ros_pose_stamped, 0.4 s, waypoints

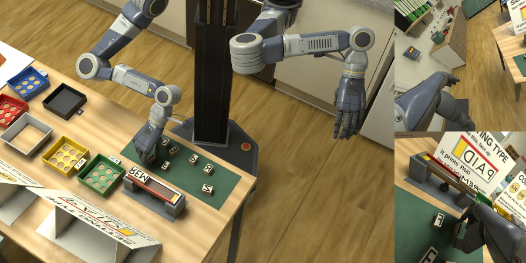R 450 -157 23, 0 0 -100, 85 -53 0, 24, tips 15 20 124, 15 74 125, 7 44 74, -10 40 66, -22 40 59. L 422 398 300, 0 0 -100, -100 0 0, 96, tips 15 12 123, 21 -106 124, 4 -106 125, -13 -107 122, -28 -104 102. Base. Camera 1327 100 1408, -59 -7 -81, -13 99 1
right_pose: {position: {x: 0.4501, y: -0.1570, z: 0.0226}, orientation: {x: 0.875, y: 0.484, z: -0.002, w: 0.000}}
right_gripper: {position: 0.0237}
right_thumb: {thumb_x: 0.0149, thumb_y: 0.0201, thumb_z: 0.1240}
right_index: {index_x: 0.0152, index_y: 0.0740, index_z: 0.1254}
right_middle: {middle_x: 0.0065, middle_y: 0.0436, middle_z: 0.0742}
right_ring: {ring_x: -0.0097, ring_y: 0.0402, ring_z: 0.0661}
right_little: {little_x: -0.0217, little_y: 0.0395, little_z: 0.0592}
left_pose: {position: {x: 0.4223, y: 0.3980, z: 0.2997}, orientation: {x: 0.707, y: -0.707, z: -0.001, w: 0.000}}
left_gripper: {position: 0.0960}
left_thumb: {thumb_x: 0.0151, thumb_y: 0.0120, thumb_z: 0.1231}
left_index: {index_x: 0.0211, index_y: -0.1057, index_z: 0.1242}
left_middle: {middle_x: 0.0040, middle_y: -0.1062, middle_z: 0.1253}
left_ring: {ring_x: -0.0125, ring_y: -0.1069, ring_z: 0.1215}
left_little: {little_x: -0.0281, little_y: -0.1044, little_z: 0.1022}
base: {forward: 0.0000, left: 0.0000, turn_left: 0.000}

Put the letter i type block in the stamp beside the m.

right_pose: {position: {x: 0.4502, y: -0.1570, z: 0.0229}, orientation: {x: 0.875, y: 0.484, z: -0.002, w: 0.000}}
right_gripper: {position: 0.0164}
right_thumb: {thumb_x: 0.0149, thumb_y: 0.0241, thumb_z: 0.1240}
right_index: {index_x: 0.0152, index_y: 0.0679, index_z: 0.1254}
right_middle: {middle_x: 0.0065, middle_y: 0.0437, middle_z: 0.0743}
right_ring: {ring_x: -0.0098, ring_y: 0.0402, ring_z: 0.0656}
right_little: {little_x: -0.0213, little_y: 0.0395, little_z: 0.0585}
left_pose: {position: {x: 0.4224, y: 0.3980, z: 0.2996}, orientation: {x: 0.707, y: -0.707, z: -0.001, w: 0.000}}
left_thumb: {thumb_x: 0.0150, thumb_y: 0.0120, thumb_z: 0.1231}
base: {forward: 0.0000, left: 0.0002, turn_left: 0.000}
